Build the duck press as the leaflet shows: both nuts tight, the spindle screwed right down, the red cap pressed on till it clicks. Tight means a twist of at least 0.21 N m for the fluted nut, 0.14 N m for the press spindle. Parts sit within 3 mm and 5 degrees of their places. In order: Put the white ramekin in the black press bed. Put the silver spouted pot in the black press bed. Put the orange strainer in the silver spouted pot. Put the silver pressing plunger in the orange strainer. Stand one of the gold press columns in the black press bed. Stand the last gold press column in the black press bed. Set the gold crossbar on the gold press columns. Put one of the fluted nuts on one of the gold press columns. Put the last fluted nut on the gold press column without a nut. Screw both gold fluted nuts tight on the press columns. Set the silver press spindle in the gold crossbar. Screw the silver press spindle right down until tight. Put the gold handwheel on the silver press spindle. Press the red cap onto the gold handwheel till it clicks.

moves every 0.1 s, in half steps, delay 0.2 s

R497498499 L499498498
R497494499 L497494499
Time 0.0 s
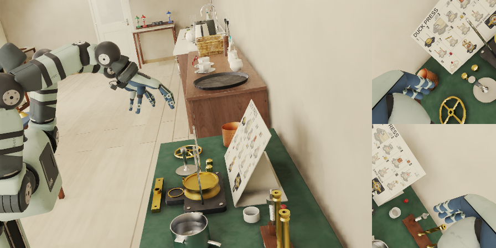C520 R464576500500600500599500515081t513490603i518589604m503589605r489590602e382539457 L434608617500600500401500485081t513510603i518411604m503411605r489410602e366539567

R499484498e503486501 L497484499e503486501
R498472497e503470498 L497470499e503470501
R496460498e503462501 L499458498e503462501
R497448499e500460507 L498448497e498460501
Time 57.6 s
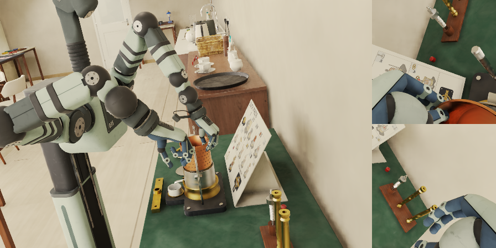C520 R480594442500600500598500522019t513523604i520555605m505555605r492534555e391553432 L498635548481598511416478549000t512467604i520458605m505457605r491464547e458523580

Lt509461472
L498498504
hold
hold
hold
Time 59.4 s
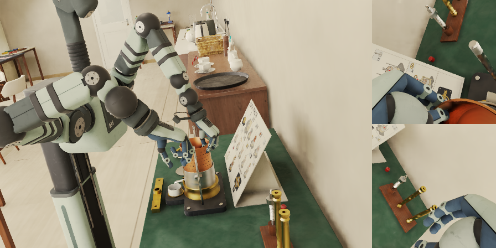C520 R480594442500600500598500522019t513523604i520555605m505555605r492534555e391553432 L498638548481598510416479550000t513467604i520458605m505457605r491464547e460524580

L498510504
L498524504
L499530503
L501530502
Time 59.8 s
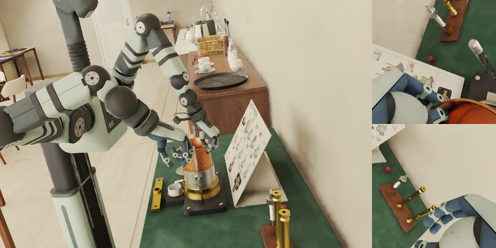C520 R480594442500600500598500522019t513523604i520555605m505555605r492534555e391553432 L498641549481598510416479550000t513467604i520458605m505457605r491464547e462526580

L499530503
L498530504
L498528504e528528505
L499526503e533528516
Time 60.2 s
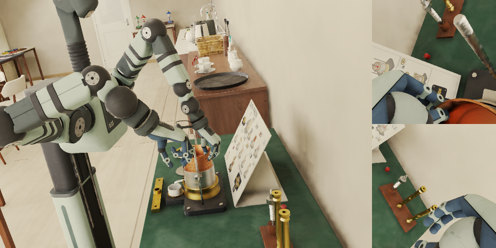C520 R480594442500600500598500522019t513523604i520555605m505555605r492534555e391553432 L498647549481598510416479550000t513467604i520458605m505457605r491464547e466531577

L498522504e526524509
L498514504
L498508504
hold
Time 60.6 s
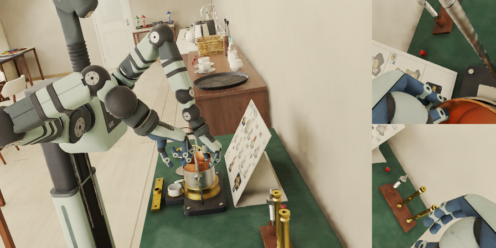C520 R480594443500600500598500522019t513523604i520555605m505555605r492534555e391553432 L499653549481598510416479550000t513467604i520459605m505458605r491464547e471535579

hold
Li494520488m498519487
L496506505
L496500505
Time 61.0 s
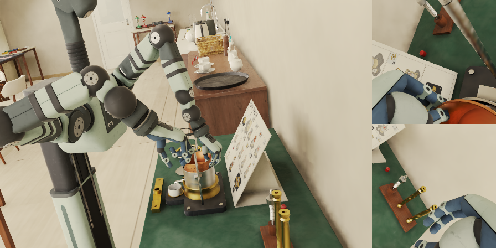C520 R479594442500600500598500522019t513523604i520555605m505555605r492534555e391553432 L499653549482598509416479550000t513468604i519460605m505458605r491464547e472536580

L497494507
hold
hold
hold
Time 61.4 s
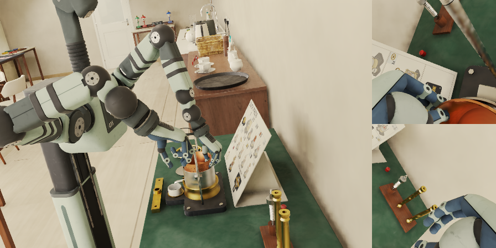C520 R480594442500600500598500522019t513523604i520555605m505555605r492534555e391553432 L499653549481598510416479550000t513467604i520459605m505458605r491464547e471535580

hold
L500500500
L502506499
L502506499
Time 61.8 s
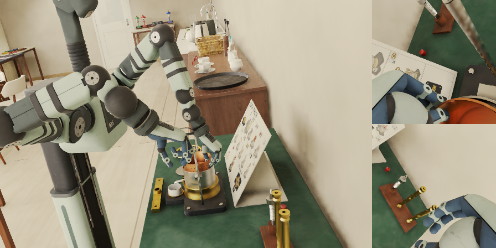C520 R480594442500600500598500522019t513523604i520555605m505555605r492534555e391553432 L499653549481598510416479550000t513467604i519459605m505458605r491464547e471535580

hold
hold
L499500503
L499496503
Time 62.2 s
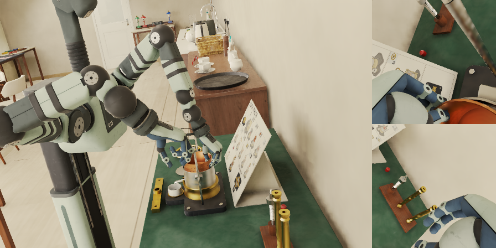C520 R479594443500600500598500522019t513523604i520555605m505555605r492534555e391553432 L499653549481598510416479550000t513468604i519460605m505458605r491464547e472536579

hold
L498496501
hold
hold
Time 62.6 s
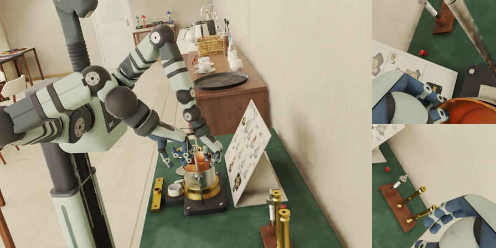C520 R480594442500600500598500522019t513523604i520555605m505555605r492534555e391553432 L499653549481598510416479550000t513468604i520459605m505458605r491464547e471535580

L498504504
L499510506
hold
L496508505
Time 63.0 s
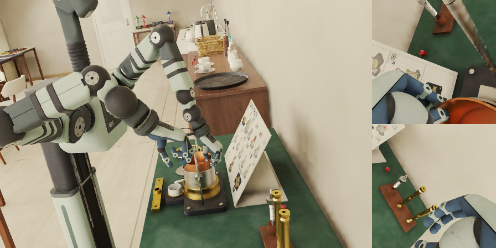C520 R480594442500600500598500522019t513523604i520555605m505555605r492534555e391553432 L499653549482598510416479550000t513468604i519459605m505459605r491464547e472536579

Lm498517488
hold
hold
L496500505
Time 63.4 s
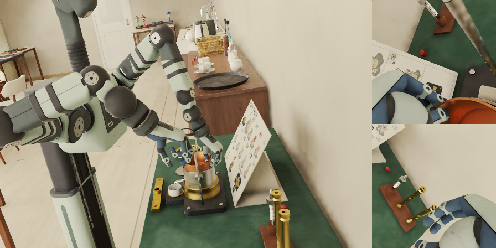C520 R480594442500600500598500522019t513523604i520555605m505555605r492534555e391553432 L499653549482598510416479550000t513468604i520459605m505459604r491464547e472536579

L496494505
hold
L497494502
hold
hold
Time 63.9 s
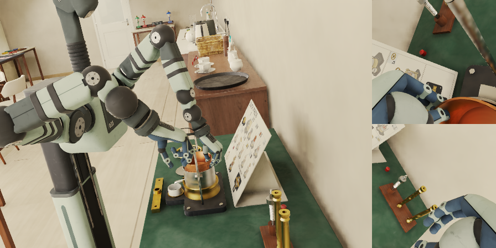C520 R480594442500600500598500522019t513523604i520555605m505555605r492534555e391553432 L499653549481598510416479550000t513467604i520458605m505458605r491464547e471535580

L498504501
L498510501
hold
Lt507460472i494519489
